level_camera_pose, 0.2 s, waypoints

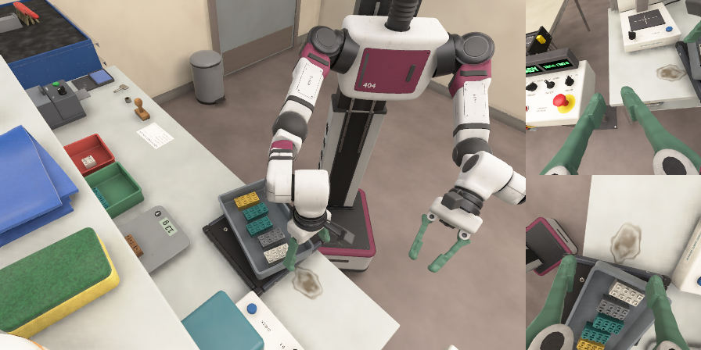R 108 664 364, 6 100 -6, -78 1 -63, 100. L 329 586 301, -54 59 -60, -75 0 66, 24. Camera 758, 1 74 67, 100 -1 0
R527666341506600494422501437100 L582647325446559440425500566024

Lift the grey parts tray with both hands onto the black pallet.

R528666339504600495423500436100 L582646325446559440425500566024
